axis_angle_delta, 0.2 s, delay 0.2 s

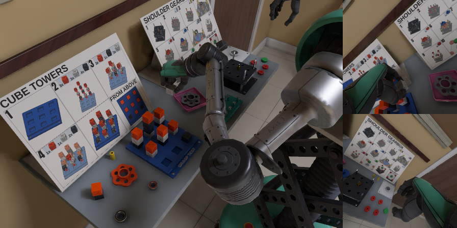R 431 -171 1034, 9 2 -100, 97 22 10, 40, tips 15 19 124, 21 74 125, 4 74 125, -12 75 122, -27 77 109. L 429 328 941, 15 6 -99, -93 -32 -16, 9, tips 15 -31 124, 16 -66 125, 7 -44 63, -10 -41 57, -22 -41 51. Camera -134 738 1519, 57 -41 -71, -58 -82 1

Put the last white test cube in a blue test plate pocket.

right position: 0.0 0.0 0.0; gripper: 4.0; thumb: 0.0 0.0 0.0; index: 0.0 0.0 0.0; middle: 0.0 0.0 0.0; ring: 0.0 0.0 0.0; little: 0.0 0.0 0.0
left position: -6.4 3.0 -3.3; rotation: -0.18 -0.36 -0.91 7.0; gripper: 0.0; thumb: 0.2 -1.3 -0.4; index: 0.2 1.2 -0.4; middle: 0.0 0.0 -0.1; ring: 0.0 -0.1 -0.1; little: 0.0 0.0 0.0
